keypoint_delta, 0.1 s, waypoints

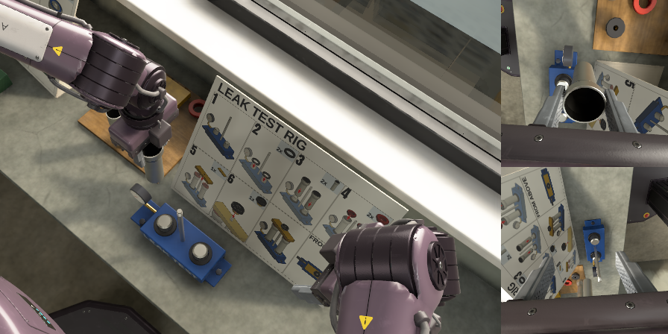R 158 636 161, -26 94 21, -64 0 -77, 75. L -109 748 399, 0 100 1, 61 0 79, 47. Base. Camera 970, 9 89 44, 100 -10 0

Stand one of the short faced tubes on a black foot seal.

R500500500500500500500500501 L517505442494499489506499505 B500501500
